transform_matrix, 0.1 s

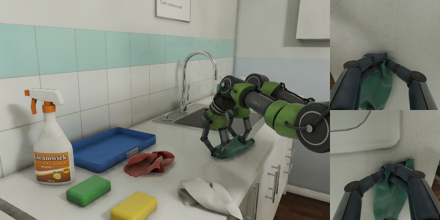R 579 -334 18, -7 0 -100, -100 -2 7, 0, tips 0 -5 141, 12 7 144, -12 9 144. L 604 -142 21, -7 1 -100, 99 -10 -7, 0, tips 0 7 142, 12 -10 145, -12 -10 144. Base. Camera 285 687 381, 52 -82 -24, -84 -54 1
right matrix: 0.017 -0.997 -0.069 0.579 -1.000 -0.017 0.001 -0.334 -0.002 0.069 -0.998 0.018; gripper: 0.000; thumb: 0.000 -0.005 0.141; index: 0.012 0.007 0.144; middle: -0.012 0.009 0.144
left matrix: 0.096 0.993 -0.066 0.604 0.995 -0.096 0.011 -0.142 0.005 -0.066 -0.998 0.021; gripper: 0.000; thumb: 0.000 0.007 0.142; index: 0.012 -0.010 0.145; middle: -0.012 -0.010 0.144
base: 0.000 0.000 0.000

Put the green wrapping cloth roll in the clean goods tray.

right matrix: 0.016 -0.997 -0.070 0.579 -1.000 -0.016 0.000 -0.334 -0.001 0.070 -0.998 0.018; thumb: 0.000 0.008 0.134; index: 0.012 -0.005 0.139; middle: -0.012 -0.005 0.138
left matrix: 0.096 0.993 -0.066 0.604 0.995 -0.095 0.012 -0.142 0.005 -0.066 -0.998 0.022; thumb: 0.000 -0.009 0.134; index: 0.012 0.003 0.139; middle: -0.012 0.003 0.139
